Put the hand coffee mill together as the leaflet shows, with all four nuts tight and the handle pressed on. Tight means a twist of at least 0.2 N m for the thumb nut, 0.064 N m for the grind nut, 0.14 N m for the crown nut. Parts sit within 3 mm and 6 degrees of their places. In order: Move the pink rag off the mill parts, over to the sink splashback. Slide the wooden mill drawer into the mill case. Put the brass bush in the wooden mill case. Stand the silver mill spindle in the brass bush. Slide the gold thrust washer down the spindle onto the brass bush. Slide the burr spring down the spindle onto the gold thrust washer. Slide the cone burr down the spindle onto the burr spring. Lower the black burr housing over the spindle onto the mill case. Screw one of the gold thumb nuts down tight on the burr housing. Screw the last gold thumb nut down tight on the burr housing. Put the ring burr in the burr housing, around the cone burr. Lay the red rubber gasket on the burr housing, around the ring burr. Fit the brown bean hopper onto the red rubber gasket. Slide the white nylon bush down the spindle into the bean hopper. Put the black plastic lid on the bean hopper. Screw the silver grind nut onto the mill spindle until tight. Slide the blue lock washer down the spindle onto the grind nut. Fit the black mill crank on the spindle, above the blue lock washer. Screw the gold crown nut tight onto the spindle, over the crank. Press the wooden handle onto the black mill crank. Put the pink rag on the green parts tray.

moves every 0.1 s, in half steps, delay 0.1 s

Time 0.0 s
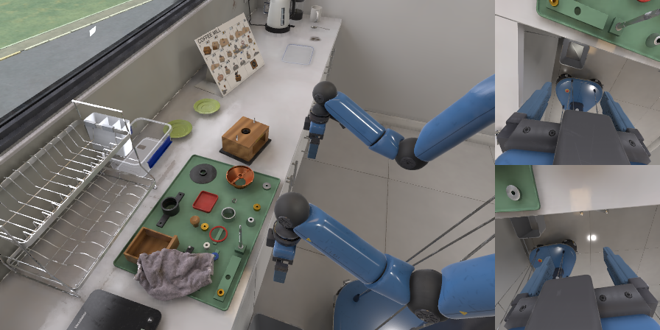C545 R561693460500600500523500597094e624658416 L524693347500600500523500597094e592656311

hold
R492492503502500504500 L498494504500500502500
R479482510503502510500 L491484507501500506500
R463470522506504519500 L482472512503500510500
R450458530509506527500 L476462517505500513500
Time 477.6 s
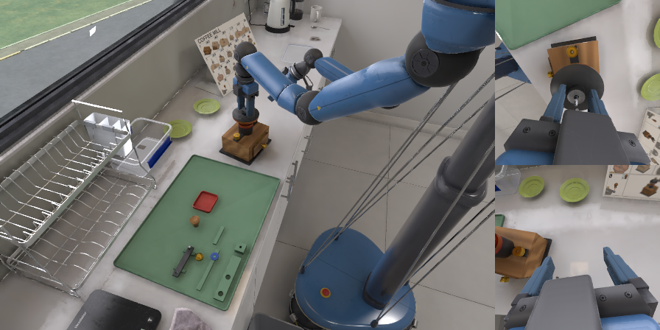C545 R528687543436575513520500598094e627652485 L499677494500600500431500572044e547629432

L500498500500394500500
L500500500500394500500
L500500500500396500500
L500500500500414500500
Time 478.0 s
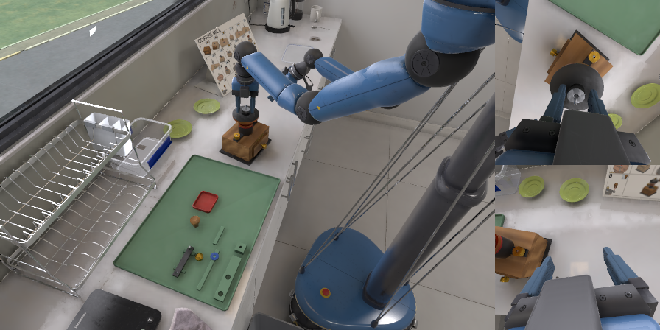C545 R528687543436575513520500598094e627652485 L499677495500600500400500500044e547629432

L500500500500440500500
L502500500500468500500
hold
hold
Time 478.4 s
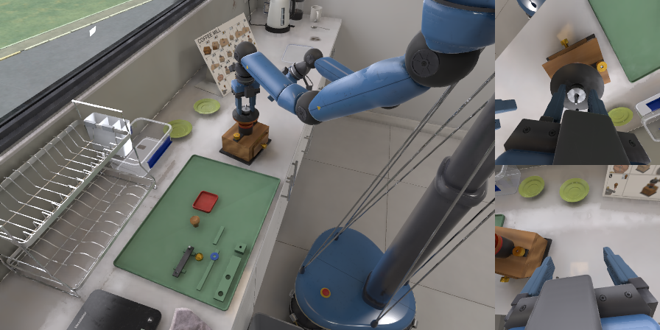C545 R528687543436575513520500598094e627652485 L499677495500600500408500462044e547629432

hold
L500498498500500500460
L500498498500500500460
L500500500500500500460
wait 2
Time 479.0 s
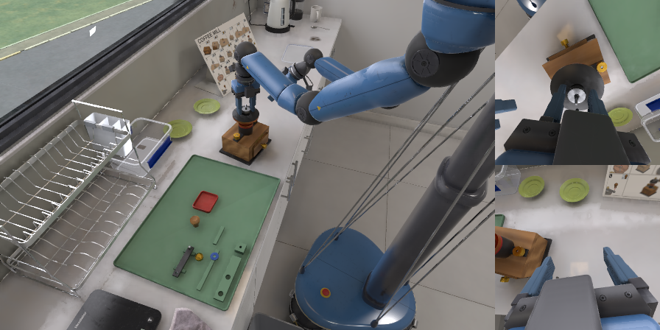C545 R528687543436575513520500598094e627652485 L499677495500600500408500462033e547629432

L500498500500500500468
hold
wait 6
L500500500500504500500
L500500500500518500500
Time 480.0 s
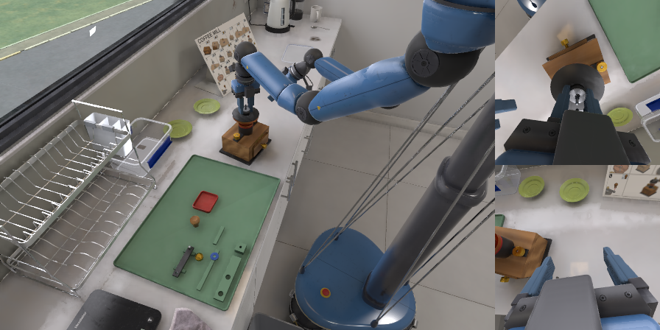C545 R528687543436575513520500598094e627652485 L499677495500600500408500462029e547629432

L500500500500536500500
L500500500502560500500
L500500500502578502500
L500500500500584502500
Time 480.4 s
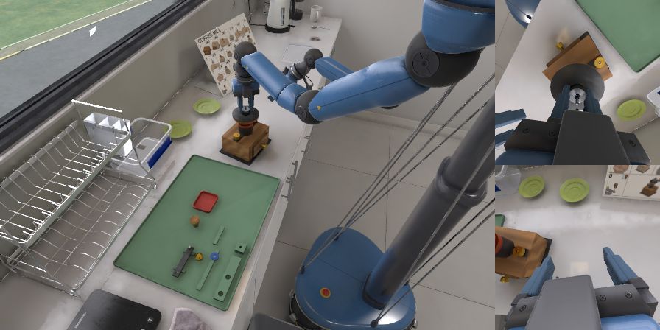C545 R528687543436575513520500598094e627652485 L499677495501600500401501489029e547628432

L500500500500584500500
L498500500500584500500
L498500500502582502500
L498500500502568502500
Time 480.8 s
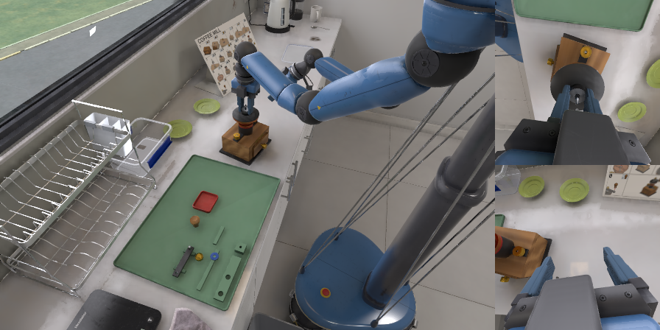C545 R528687543436575513520500598094e627652485 L499677495501600500414501550029e547628432

L498500500502548502500
L498500502500526502500
hold
hold
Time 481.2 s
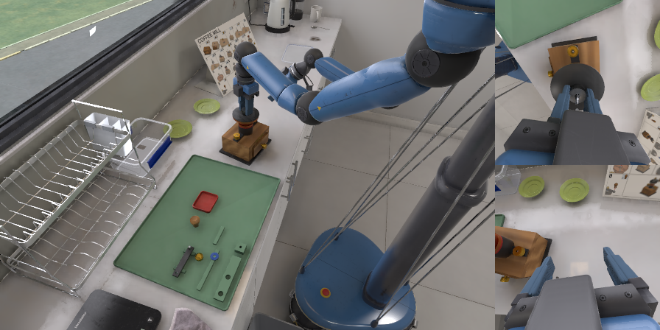C545 R528687543436575513520500598094e627652485 L499677494500600500438500579029e547629432

hold
L498500500502522502500
L498500500502546502500
L498500502502572500500
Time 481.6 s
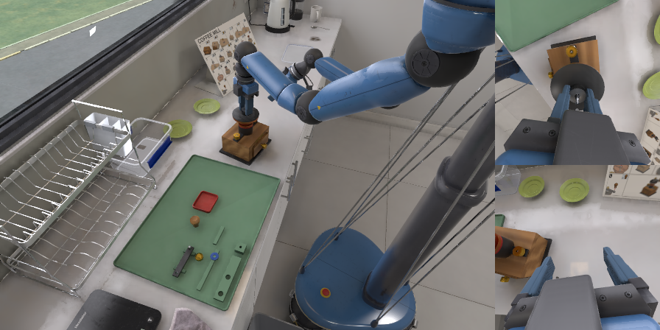C545 R528687543436575513520500598094e627652485 L499677494500600500444500583029e547629432

L498500502502592500500
L500500502502602502500
L500500502502604502500
L500500502502604502500
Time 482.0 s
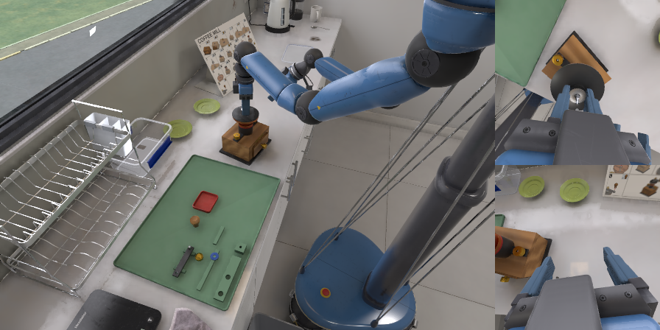C545 R528687543436575513520500598094e627652485 L499677494500600500505500600029e547628432

L498500502502604502500
L500500502502602500500
L500500502502602500500
L500500500502604500500
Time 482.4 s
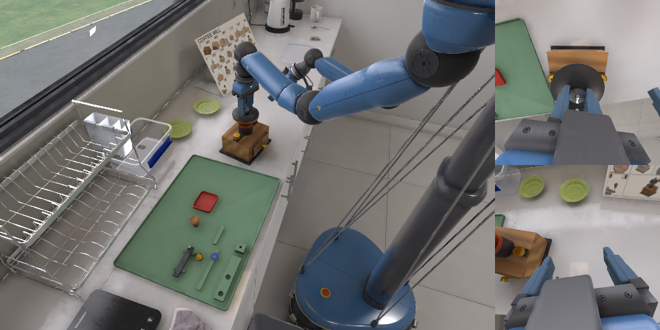C545 R528687543436575513520500598094e627652485 L499677495500600500574500567029e547628432

L500500500500604500500
L500500500500604502500
L500500502502604502500
L500500502502604500500
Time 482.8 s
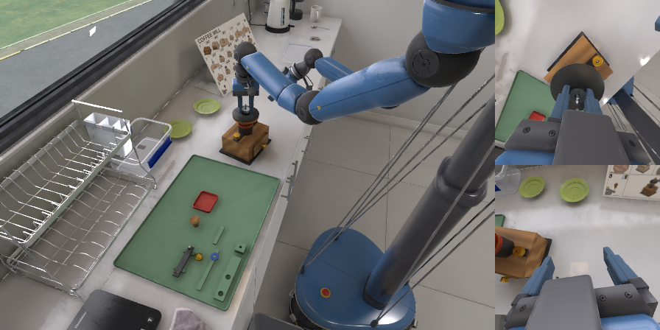C545 R528687543436575513520500598094e627652485 L499677495500600500600500495030e547629432

L498500502500600500500
L500500502500582502500
L500498502502560502500
L500498502502532502500
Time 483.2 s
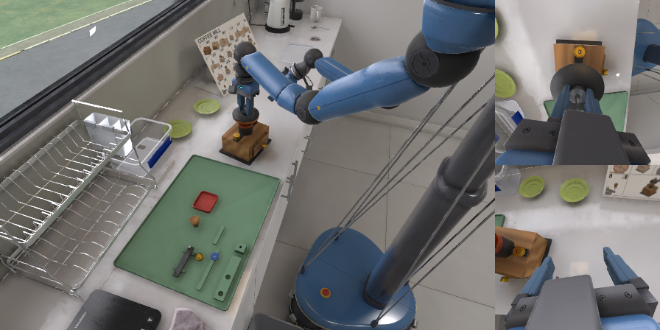C545 R528687543436575513520500598094e627652485 L499677495501600500572499431029e547628432

hold
hold
L498498502500518502500
L498500502500538502500
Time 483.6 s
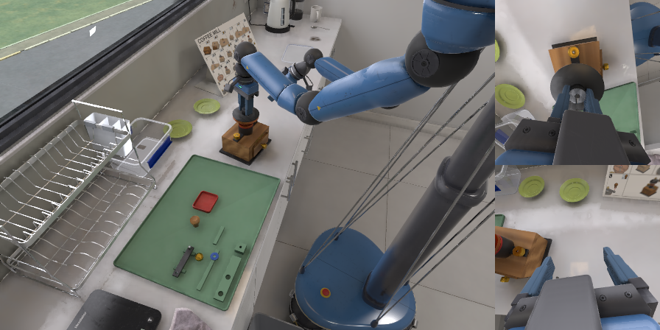C545 R528687543436575513520500598094e627652485 L499677495501600500561500421029e547629432

L500500502502558502500
L500498502502574502500
L500498502502580500500
L500498502502582500500
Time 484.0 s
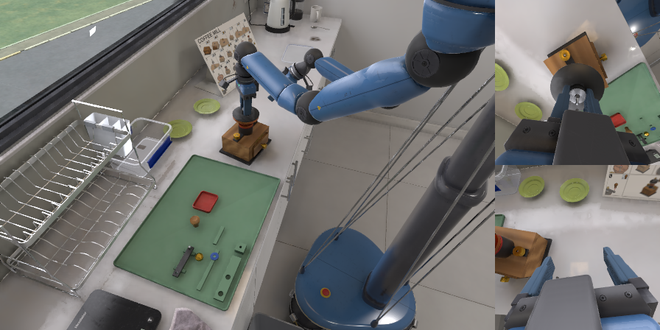C545 R528687543436575513520500598094e627652485 L499677495501600500524500403029e547629432

L500498502502582502500
L498500500502580502500
L500500502502566500500
L500500502502548500500
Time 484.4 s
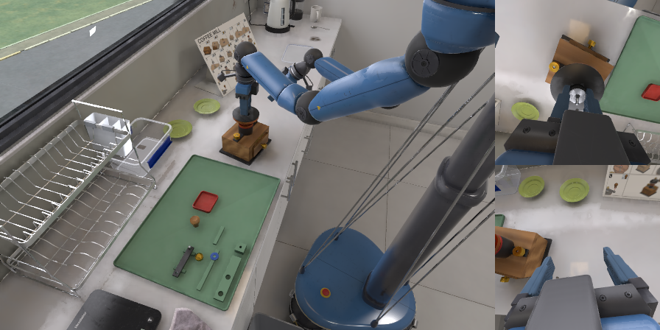C545 R528687543436575513520500598094e627652485 L499677495501600500464500407029e547629432

L500500500502526500500
hold
hold
L500500502500500502514
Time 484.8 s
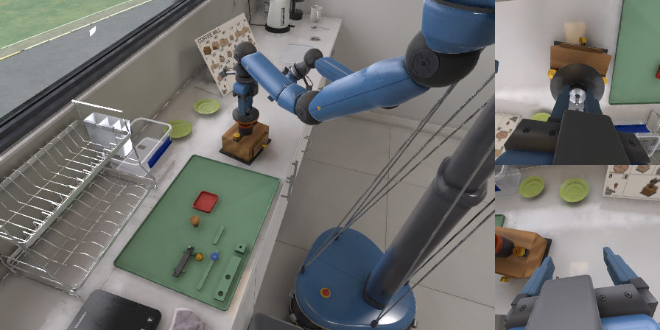C545 R528687543436575513520500598094e627652485 L499677495501600500443500418029e547629432

hold
hold
hold
hold
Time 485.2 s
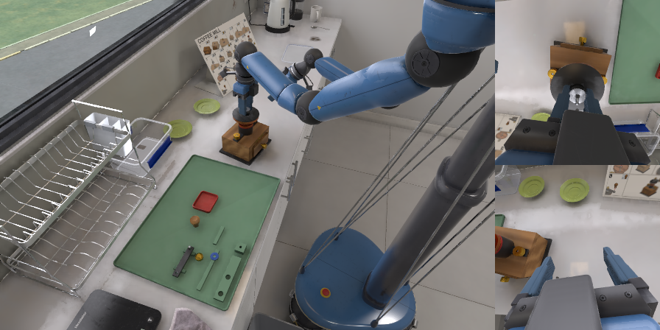C545 R528687543436575513520500598094e627652485 L499677495500600500443500418036e547628432

hold
L500498498
hold
hold
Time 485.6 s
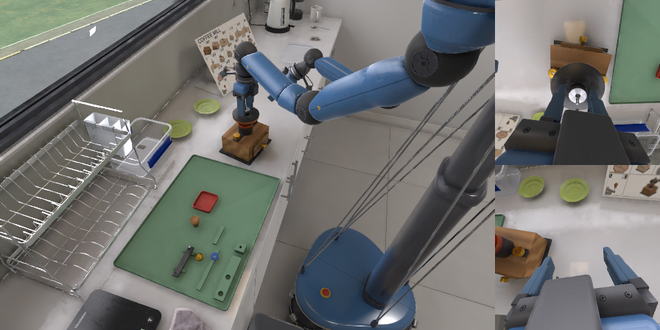C545 R528687543436575513520500598094e627652485 L499677495500600500443500418043e547629432

hold
L500500500
L500500500500496500500
L500500500500476500500
L500500500500452498500
L500498500500426498500
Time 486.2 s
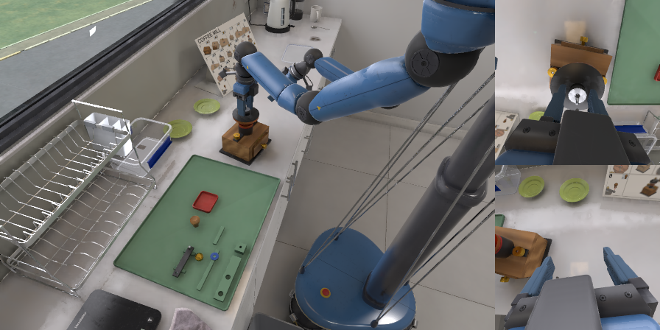C545 R528687543436575513520500598094e627652485 L499678495500600500454500411043e547628432

L500498500500404500500
L500500500500396500500
L502500500500394500500
L502500500500392500500
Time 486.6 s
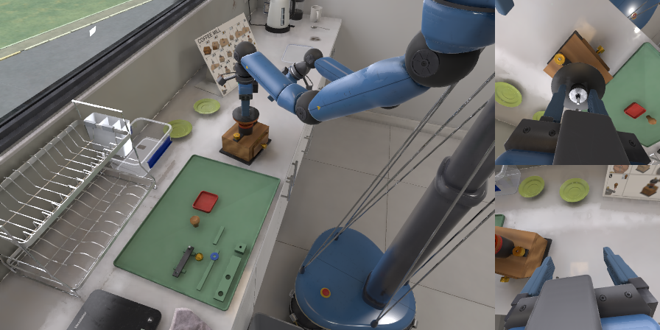C545 R528687543436575513520500598094e627652485 L499677495500600500514500401043e547628432

L500500500500392500500
L500498500500394500500
L500498500500394500500
L500500500500392500500
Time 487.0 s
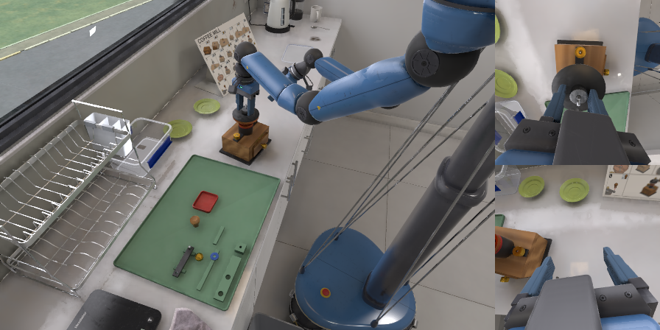C545 R528687543436575513520500598094e627652485 L499677495500600501587500451043e547629432

L500500498500392498500
L500498498500394498500
L500498500500392500500
L500500500500392500500
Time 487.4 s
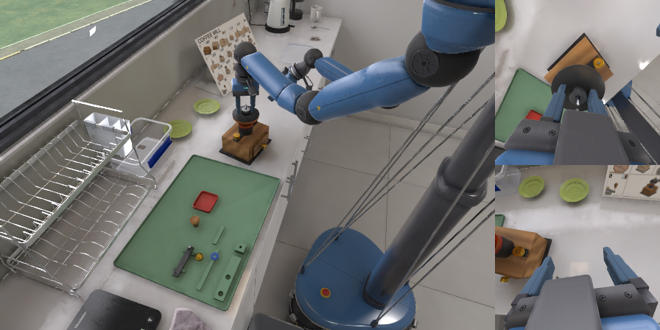C545 R528687543436575513520500598094e627652485 L499677495500600501598500520043e547629432

L500500500500394500500
L500500498500394498500
L500500500500392498500
L500500500500392500500
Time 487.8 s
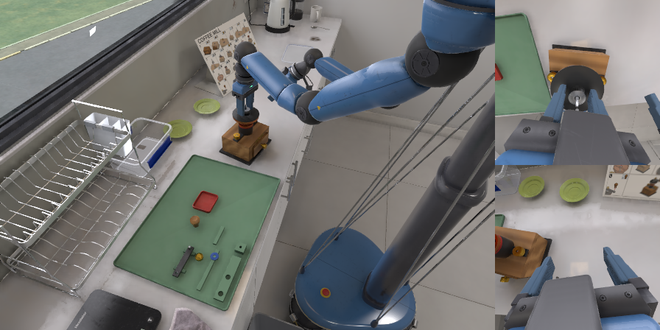C545 R528687543436575513520500598094e627652485 L498677495500600501544499590043e547628432

L502498502500392500500
L502498500500392500500
L500498500500394500500
L500500500500394500500
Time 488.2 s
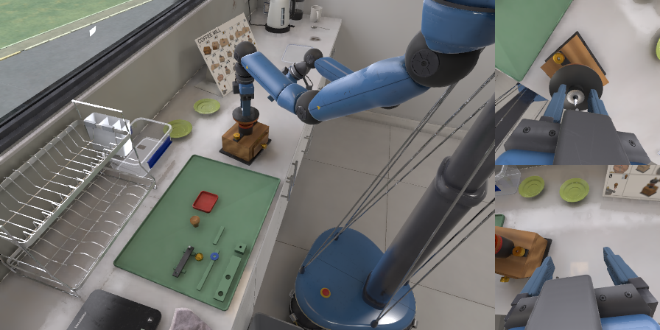C545 R528687543436575513520500598094e627652485 L498677495500600500474500597043e547628432

L500500500500392500500
L500500498500392500500
L500498498500394500500
L500500500500394500500
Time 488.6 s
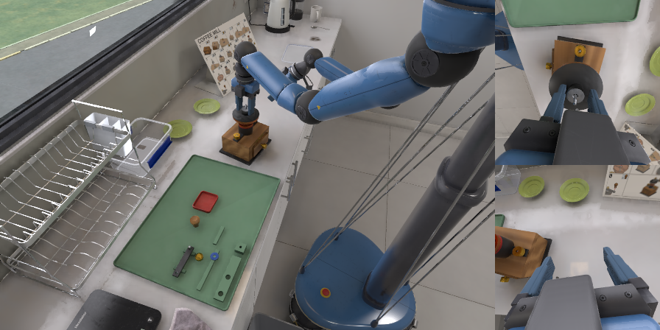C545 R528687543436575513520500598094e627652485 L499677495500600500412500548043e547628432

L500500500500396500500
L502500500500414500500
L502500500500440500500
L500500500500468500500
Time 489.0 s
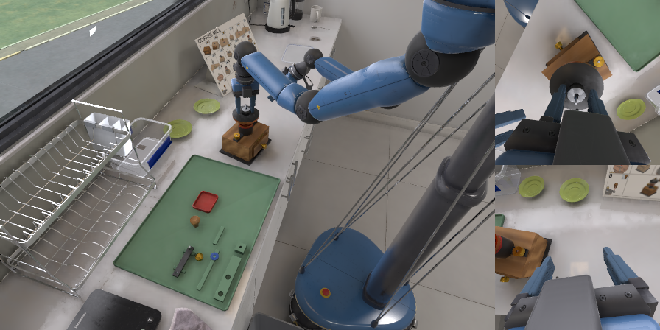C545 R528687543436575513520500598094e627652485 L499677495500600500403500476043e547628432

hold
hold
hold
L502500498500500500460
L502500498500500500460
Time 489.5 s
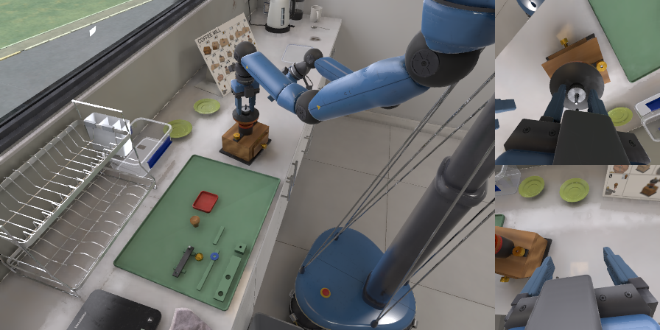C545 R528687543436575513520500598094e627652485 L499678495500600500407500462043e547628432

L500498500500500500460
L500498500
L500500500500500500462
hold
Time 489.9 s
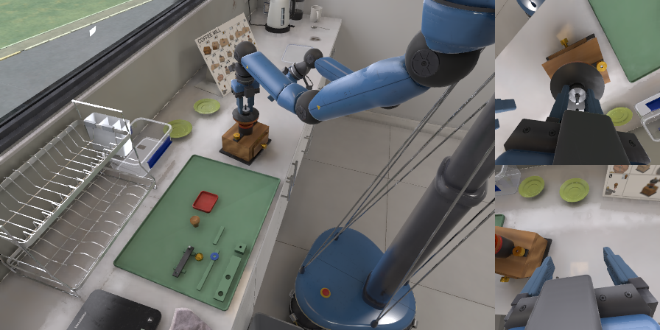C545 R528687543436575513520500598094e627652485 L499677495500600500408500462031e547628432

hold
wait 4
L500502500500504500500
L500502498500518500500
L500500498500536500500
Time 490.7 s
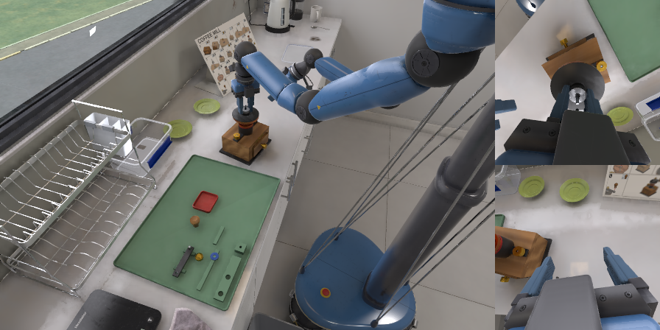C545 R528687543436575513520500598094e627652485 L499677495500600500406500465031e547628432

L500500498500560500500
L500500500500578500500
L500500500500584500500
L500500500500584500500
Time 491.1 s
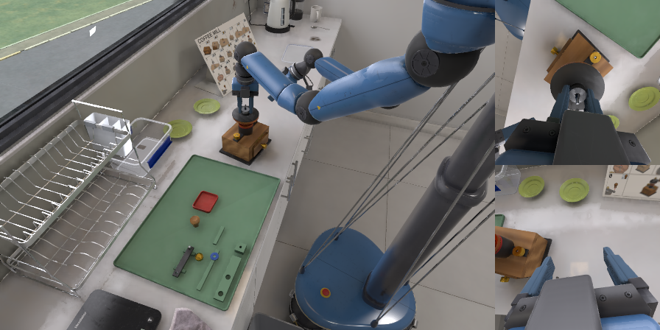C545 R528687543436575513520500598094e627652485 L499677495500600500402500520031e547628432

L498500500500586502500
L498500500500582502500
L498500500502568502500
L498500500502548500500
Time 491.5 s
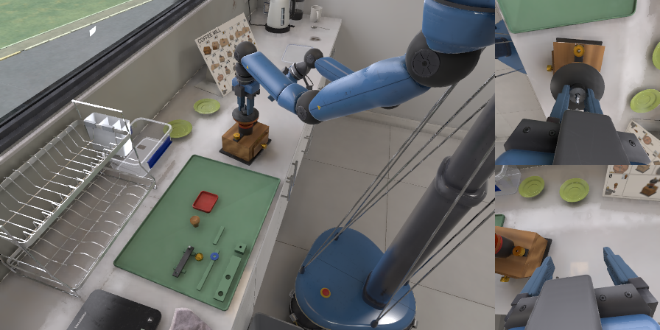C545 R528687543436575513520500598094e627652485 L499677495500600500430500571031e547629432

L496500502500526500500
hold
hold
hold
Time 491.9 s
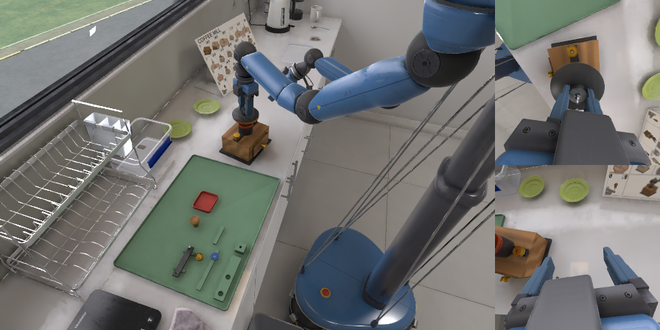C545 R528687543436575513520500598094e627652485 L499677495501600500439501579031e547628432

hold
hold
hold
hold
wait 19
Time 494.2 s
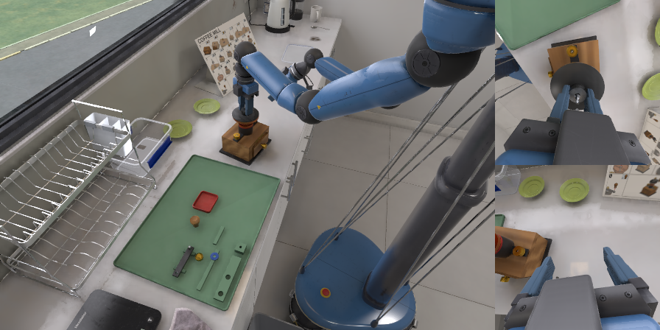C545 R528687543436575513520500598094e627652485 L499677495501600500439501579031e547628432

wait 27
L496500500502500502507
L498500500502502502500
L498500500500520502500
L498500502500544502500
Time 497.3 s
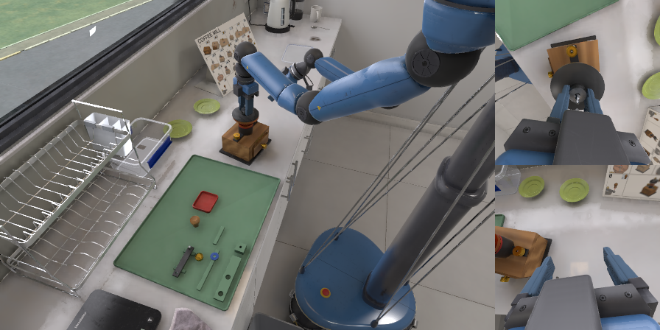C545 R528687543436575513520500598094e627652485 L499677494500600500441500581031e547629432

L498500502502570502500
L498500502502592500500
L496500502502602500500
L496500502500604502500
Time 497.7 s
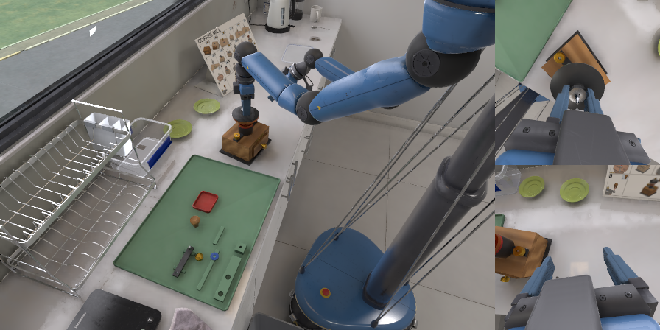C545 R528687543436575513520500598094e627652485 L499677494500600500496500600031e547629432

L496500503502604502500
L498500504502604500500
L498500502500604500500
L500500500500602502507
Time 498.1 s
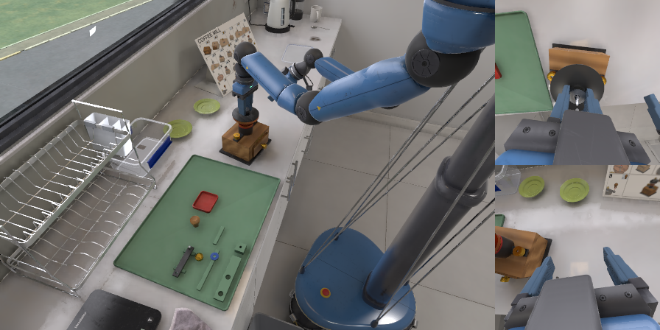C545 R528687543436575513520500598094e627652485 L499677495500600501568499574030e547629432

L500500500500602502500
L500500500500604500500
L500500500500604500500
L500500500500604500500
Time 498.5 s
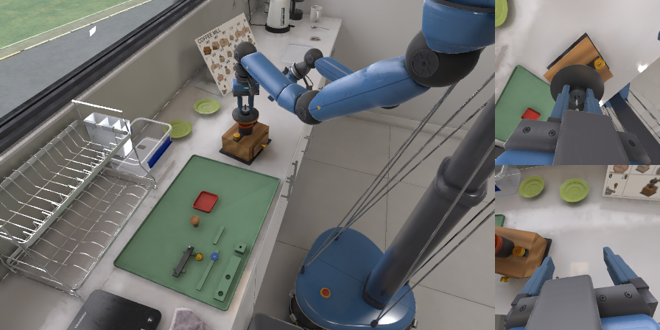C545 R528687543436575513520500598094e627652485 L499677495500600500600500505030e547628432

L498500500500604500500
L498500502502600502500
L498500500502582502500
L498500500500558502500
